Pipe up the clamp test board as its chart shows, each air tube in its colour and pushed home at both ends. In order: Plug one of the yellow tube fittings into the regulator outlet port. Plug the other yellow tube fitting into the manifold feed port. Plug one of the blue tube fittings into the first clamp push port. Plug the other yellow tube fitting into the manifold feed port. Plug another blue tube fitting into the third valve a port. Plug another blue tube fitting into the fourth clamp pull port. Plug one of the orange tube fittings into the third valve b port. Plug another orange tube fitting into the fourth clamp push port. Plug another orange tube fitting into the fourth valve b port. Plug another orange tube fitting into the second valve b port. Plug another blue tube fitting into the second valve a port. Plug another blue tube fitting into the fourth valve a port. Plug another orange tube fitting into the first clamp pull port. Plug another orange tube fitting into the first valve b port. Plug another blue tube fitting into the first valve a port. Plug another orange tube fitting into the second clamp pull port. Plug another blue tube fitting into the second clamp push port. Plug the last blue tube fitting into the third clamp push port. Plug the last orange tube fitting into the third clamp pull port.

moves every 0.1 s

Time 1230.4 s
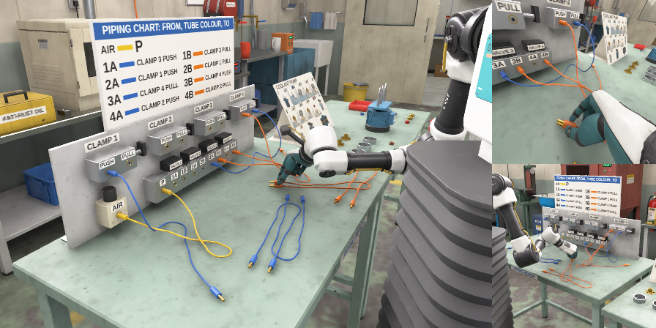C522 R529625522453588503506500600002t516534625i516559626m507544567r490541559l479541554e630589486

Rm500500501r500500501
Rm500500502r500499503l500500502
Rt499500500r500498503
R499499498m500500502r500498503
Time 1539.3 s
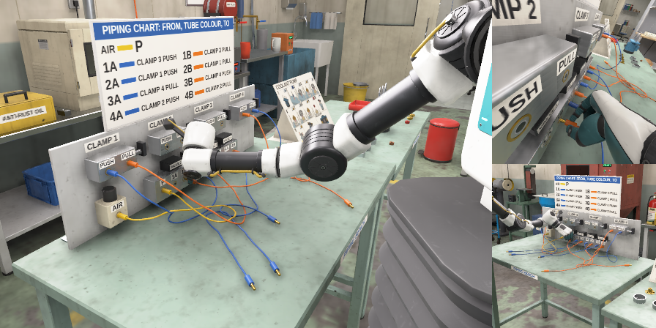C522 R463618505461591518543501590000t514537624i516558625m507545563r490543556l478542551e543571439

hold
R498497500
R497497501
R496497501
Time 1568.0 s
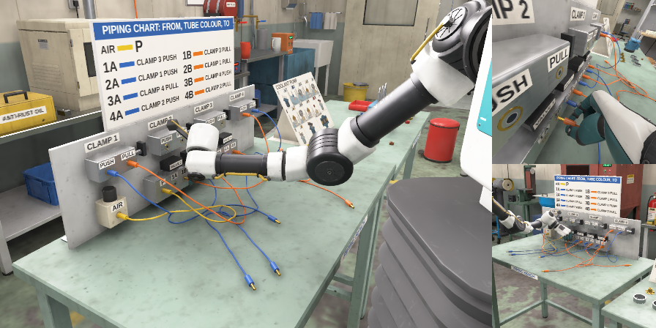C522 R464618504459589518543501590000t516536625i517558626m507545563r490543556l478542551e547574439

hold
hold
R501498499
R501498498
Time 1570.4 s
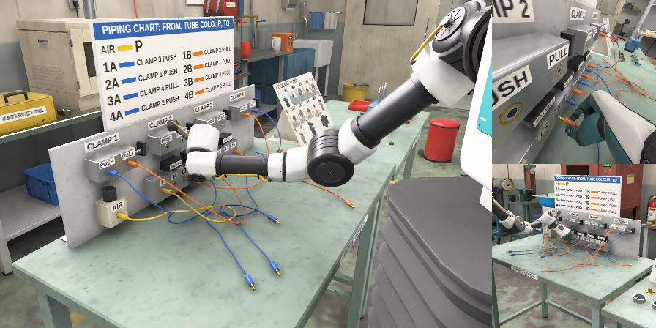C522 R464618503459589518543501590000t516536624i516557626m507545563r490543556l478542551e547574439

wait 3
R501498500
R501498501
R500497501
R499497501
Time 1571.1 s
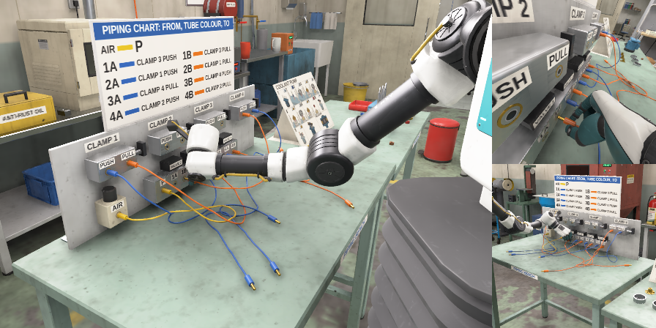C522 R464618503459589518543501590000t516536624i516557626m507545563r490543556l478542551e547574439

R499497501
R500498500
hold
hold
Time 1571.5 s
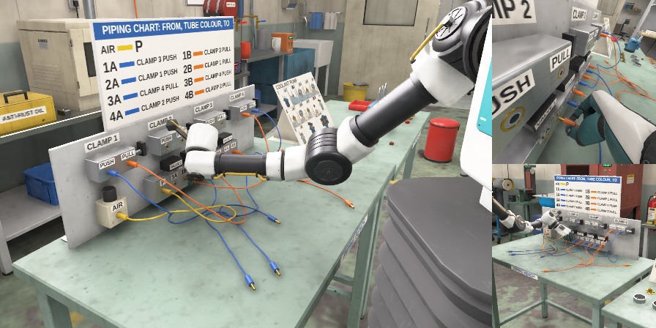C522 R464618504459589518543501590000t516536624i516557626m507545563r490543556l478542551e546573439

R500498499
R499498500
R498497500
R498497500
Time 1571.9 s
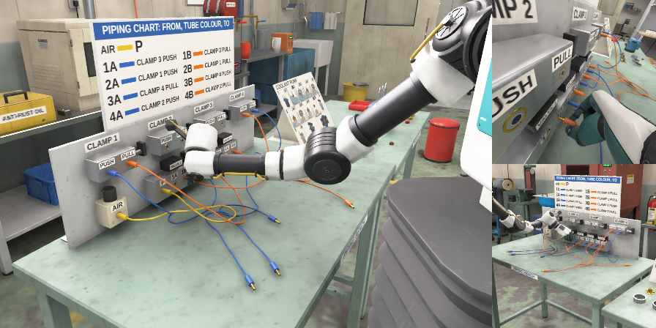C522 R463618504459589518543501590000t516536624i516558626m507545563r490543556l478542551e545573439

hold
hold
R498498500
hold
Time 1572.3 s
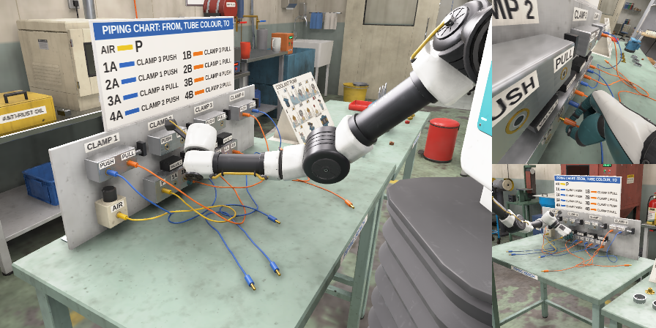C522 R463618504459590518543501590000t515536624i516558626m507545563r490543556l478542551e545572438

R497497500
hold
hold
hold
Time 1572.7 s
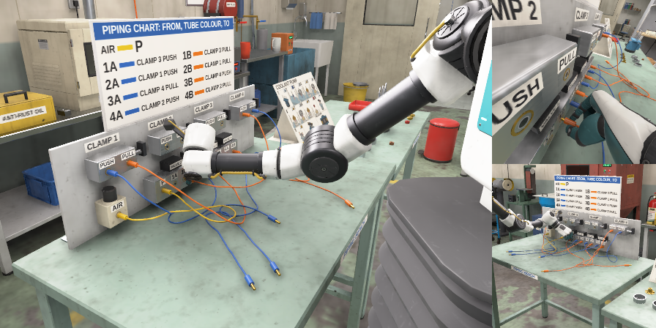C522 R462618505459590518543501590000t516536624i516558626m507545563r490543556l478542551e544572438

hold
Rt501506498i501493498
Rt499500500i500499500
R500497498t500498500i500502500
Rt500496500i499504500
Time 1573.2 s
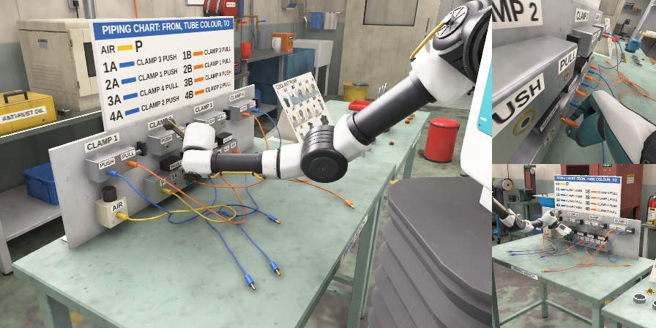C522 R462618504459589518543501590003t515534624i516560626m507545563r490543556l478542551e544572438

Rt500494500i499507499m500500502r500499502l500499501
Rt500495500m500498506r500500504l501498505
Ri500503499m500499504r500499504l500499504
Rm500499507r500497504l501498504
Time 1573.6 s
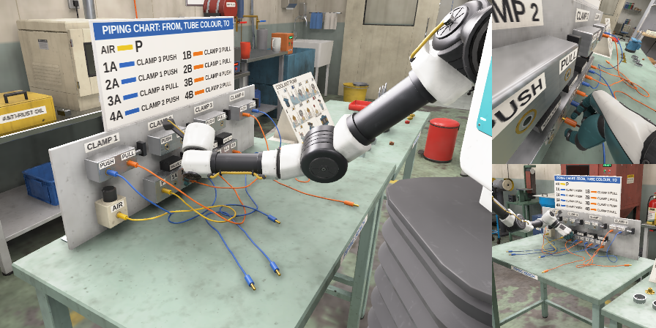C522 R462618504459589518543501590010t515529624i515565625m507544568r490542560l478540555e544572438

Ri500499500r500498504l501499504
Rm500500505r500499505l501499504
R503498498501503500500i500499500
R506497496501506500500m499500502
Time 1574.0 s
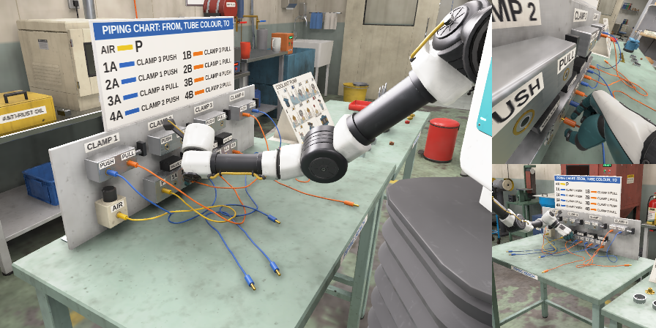C522 R462618504460589520546501589010t515529624i515565625m507544573r490540565l479539559e544572438

R508496494501509501500r500500501l500500501
R508496493501510502500
R507497493501509501500m500500501
R506497495500507501500
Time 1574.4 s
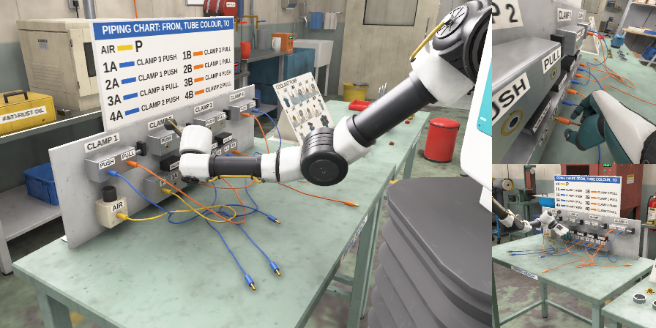C522 R465617502461588525555501583010t515529624i515565625m506543574r490540566l479539560e543572436

R504497497500505501500
hold
hold
R502499499t500504500i500496500
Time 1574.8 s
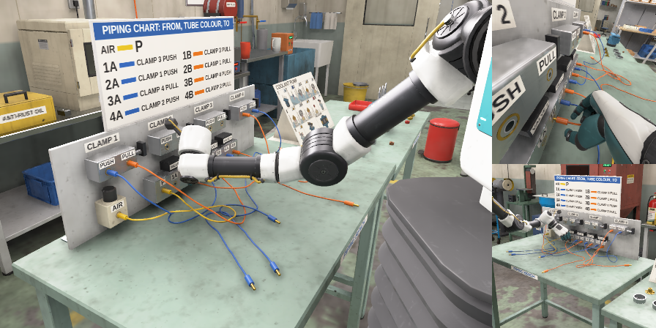C522 R465617502461588527559501581010t515529624i515565625m506543574r490540566l479539560e543572436

R503500500
Rt500504500i500496500
Rt500504500i501495500
Rt500504500
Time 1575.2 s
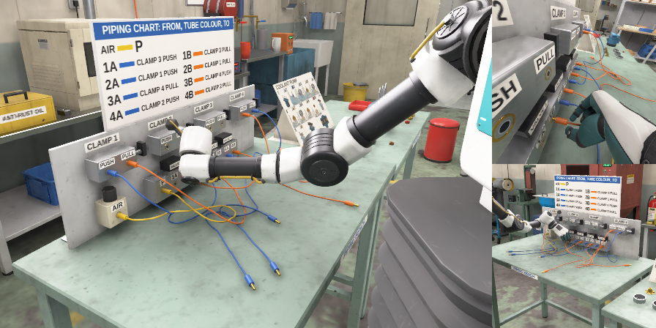C522 R466617502461588527559501581002t515534624i516559625m506543574r490540566l479539560e543573436

Rt500504500i501495500
Rt500504500i500495500
Rt500504500i500495500
Rt500504500i501495500
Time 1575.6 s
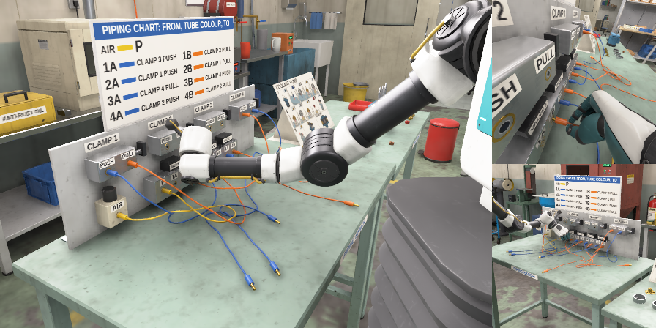C522 R466617502461588527559501581000t515538625i516554626m506543574r490540566l479539560e543573436

Rt500505500i501494499
R501498499t500506500i501493498
Rt500507499
R499498499t500508498i501492498
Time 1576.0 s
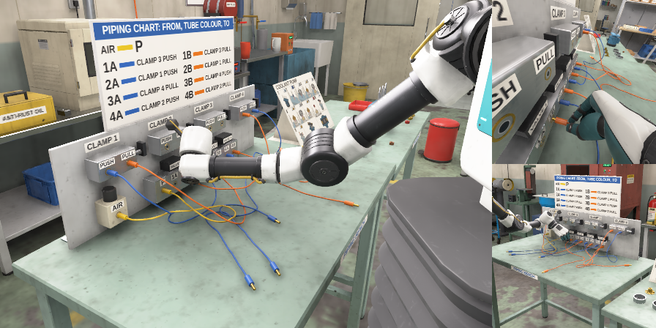C522 R466617502461588527559501581000t515540626i516555626m506543574r490540566l479539560e543573436

R498498500t502517493i504481493m500500497r500500498l500501498
R498498500t503527487i506471486r500500497l501500497
R497498501t503531485i504468484m500500497l501500497
R494498502t500528487i499475487m500500497r500500497l501501497
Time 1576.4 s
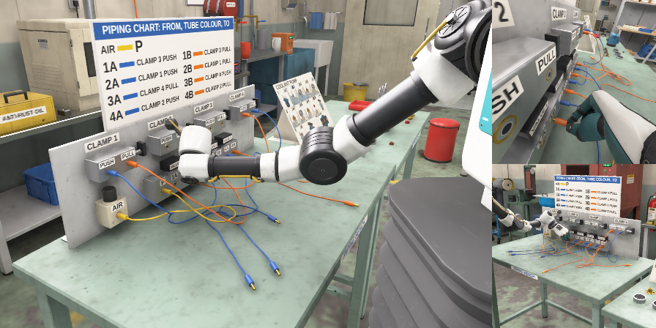C522 R466617502461588527559501581000t515540625i518552626m506543572r490540563l479539557e542572436

R495499501t503528487i504472486m500500497r500500497l501500497
R495498500t504529487m500500497l500500498
R494498501t504530486i506470485m500500497r500500497l500500498
R493498502t504531485i506469484m500500497l500501498
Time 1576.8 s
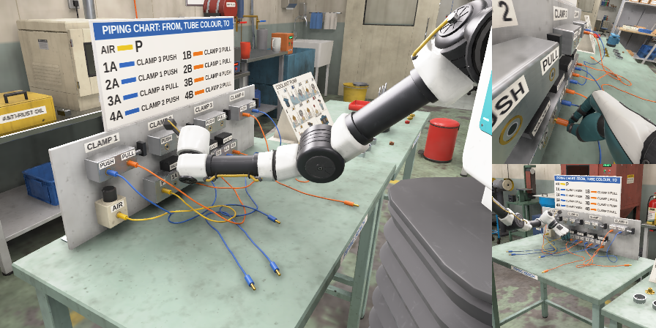C522 R465617503462589527559501581000t514540625i516552626m506544567r490540560l479540554e541570435

R492498502m500500497r500501497
R491498503m500500497l500501498
R490498503r500501498
R489498503m500501498l500501499
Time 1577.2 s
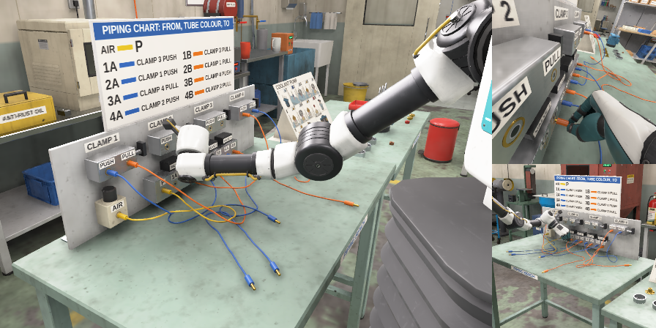C522 R464617503462589527559501580000t514540625i516552626m506544564r490541557l479541552e539569435

R488498504r500501499
Rm500501499
Rr500501499
Rr499501499
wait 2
R493499501
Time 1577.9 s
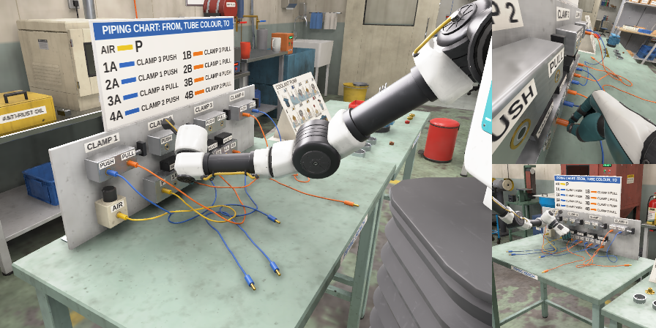C522 R464617504463589527559501580000t514540625i516553626m506545563r490542556l478541551e538568435

R495499500r500501500
R497499499
R499499498
R500499498
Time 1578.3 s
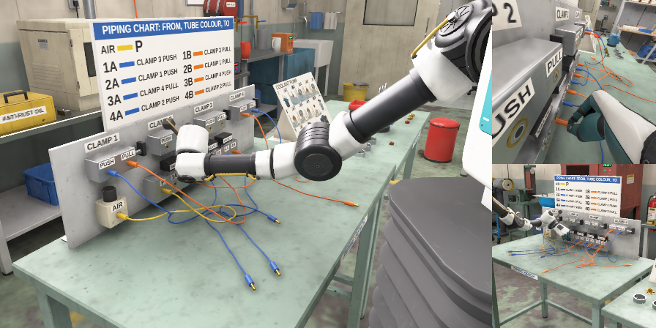C522 R464617503462588527559501581000t514540625i516552626m506545563r490543556l478541551e540570435

R500499497
R501499497
R502499497
R503499497
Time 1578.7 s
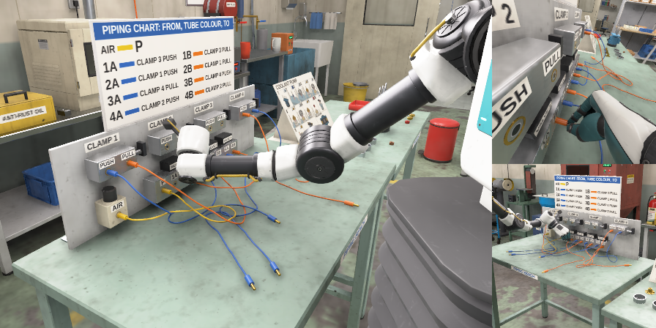C522 R464617503461588527559501581000t514540625i517552626m506545563r490543556l478541551e541571436

R503499497
hold
hold
Rt504531486i506470484
Rt503521491i504479490m500500502r500499502l500500501
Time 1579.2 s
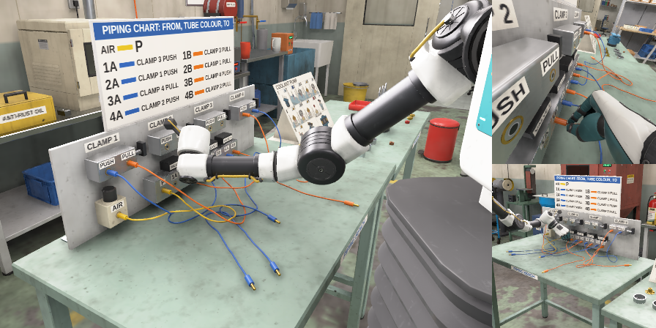C522 R465617503461588527559501581000t514540625i517553626m506545563r490543556l478541551e542571436

Rt501502497i500499497m500499507r501496504l500499503
Rt501488499i498515500m500499507r500498508l500499505
Rt501486500i498515500r500499507l500499504
Rt500485501i498514500m500500502r500500505
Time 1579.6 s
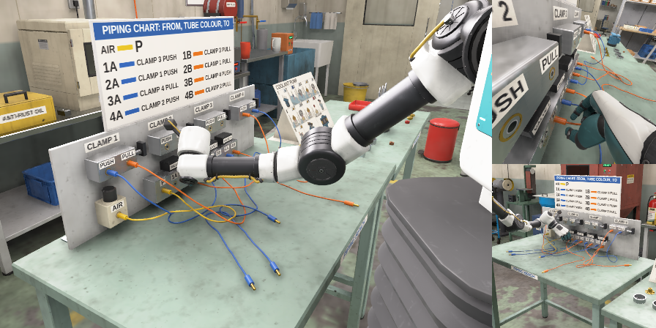C522 R465617502461588527559501581010t515529624i515566626m506544570r490540564l478540556e542572435

R502498499t500494501i500505500m500500502l500500502
Rt500499500i500500499m500500502r500500501
Ri500498500m500500502r500500501
Rm500500502l501499502
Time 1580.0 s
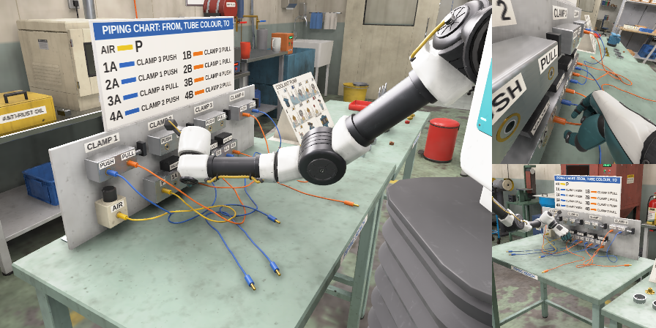C522 R465618502461588527559501581014t515526624i515568625m506544572r490540566l478540558e542572435

R501496499t500501500m500500502
R503492498i500499500
R505487498
R509482496
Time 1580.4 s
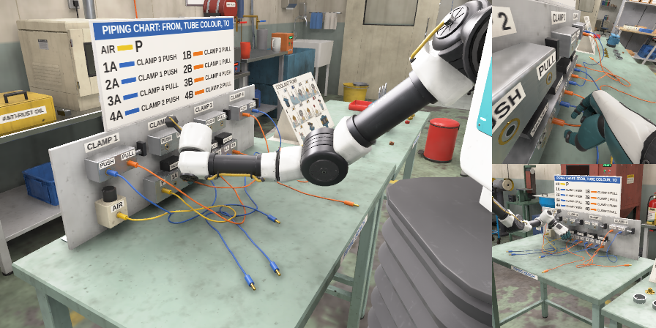C522 R466615502461588527559501581013t515527624i515567625m506543574r490540566l479539559e543572436

R513479493
R517478490
R518479488
R513486491
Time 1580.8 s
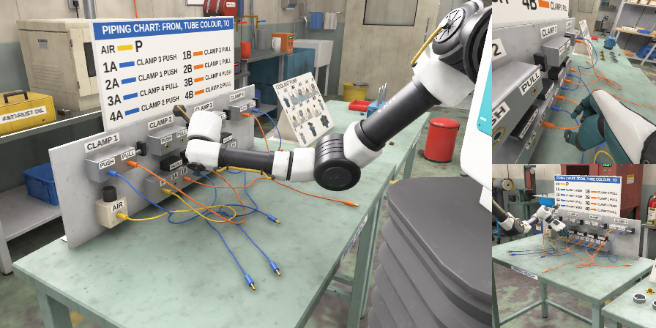C522 R472607499461588527559501581013t515527624i515567625m506543574r490540566l479539559e551577438

hold
R501497499
hold
hold
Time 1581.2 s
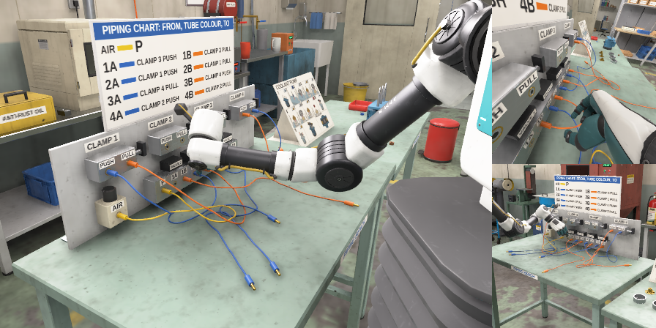C522 R473606498461588527559501581013t515527624i515567625m506543574r490540566l479539559e552577439

hold
R506496493
R512494486
R518493477
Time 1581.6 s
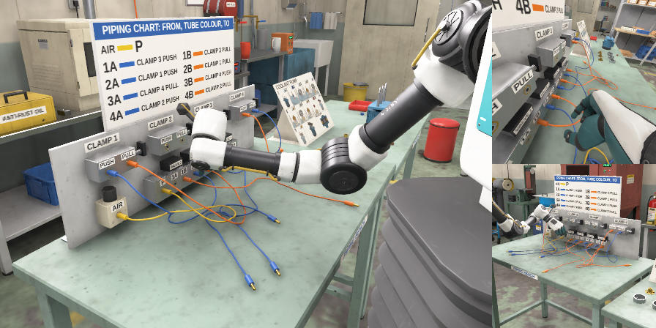C522 R475605495461588527559501581013t515527624i515567625m506543574r490540566l479539559e554579438

R521492472500499500500
R521493469500495500500
R518495469500491500500
R515497472500486499500
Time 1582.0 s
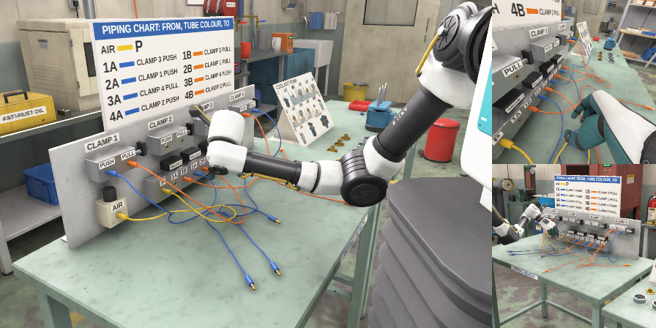C522 R483603482459588524552501586013t515527624i515567625m506543574r490540566l479539559e564585435

R513498475500483499500
R511498478500482500500
R510497480500482500500
R509497482500482500500
